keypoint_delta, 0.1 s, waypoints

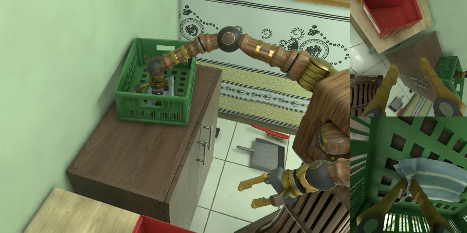R -81 1000 1053, 3 99 12, 0 -12 99, 2. L 198 818 482, -69 70 17, -60 -68 42, 50. Camera 1048, -1 72 69, 100 1 0

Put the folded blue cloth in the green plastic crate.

R500499501499502483499499517 L500500500497497502503503498
